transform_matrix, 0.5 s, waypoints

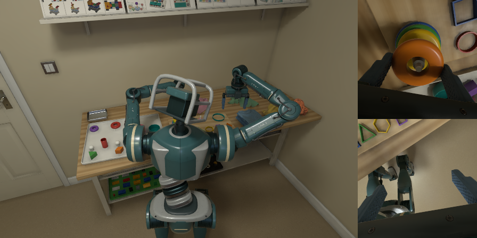R 285 -303 289, 0 0 -100, 0 -100 0, 110. L 487 8 122, 0 0 -100, -95 32 0, 80. Base. Camera -686 -4 909, 81 1 -59, 1 -100 -1
right matrix: 1.000 -0.002 0.000 0.285 -0.002 -1.000 0.000 -0.303 0.000 0.000 -1.000 0.289; gripper: 0.110
left matrix: -0.319 -0.948 -0.001 0.487 -0.948 0.319 0.000 0.008 0.000 0.000 -1.000 0.122; gripper: 0.080
base: 0.000 0.000 0.000

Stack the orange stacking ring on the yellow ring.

left matrix: -0.319 -0.948 -0.002 0.485 -0.948 0.319 0.000 0.008 0.001 0.002 -1.000 0.109; gripper: 0.075
